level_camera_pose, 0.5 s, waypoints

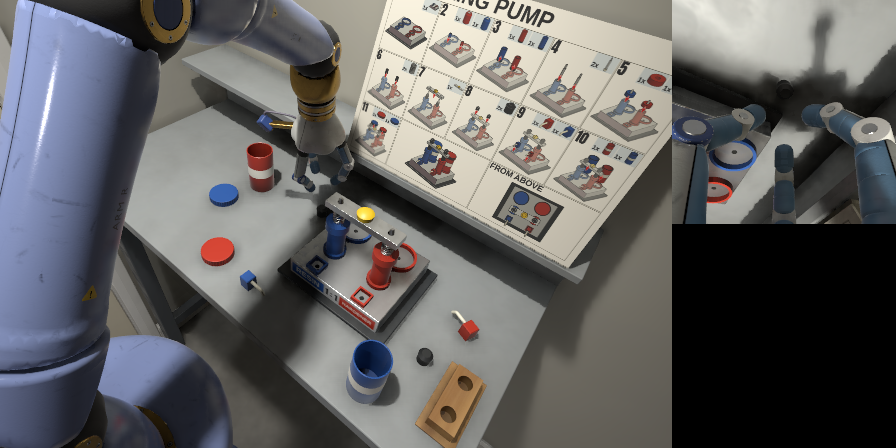R 9 478 570, 8 99 10, 62 -13 77, 37, tips 0 -26 147, 23 13 147, -23 13 147. Base. Camera 589, 6 73 68, 100 -8 0
R502619393508599510562487577037t500500500i500500500m500500500 B500500500

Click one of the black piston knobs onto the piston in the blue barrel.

R504643395508599510562487577037t500499500
